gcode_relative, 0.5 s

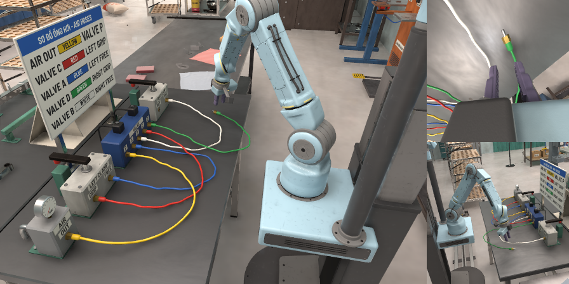R 413 -342 83, 19 -17 -97, -68 -73 0, 27. Base. Camera 199 798 692, 16 -80 -58, -98 -20 0

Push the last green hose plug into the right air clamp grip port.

G91 G1 X-8.8 Y-7.2 Z-1.4 A0.0 B-0.1 C-0.2 S26.7
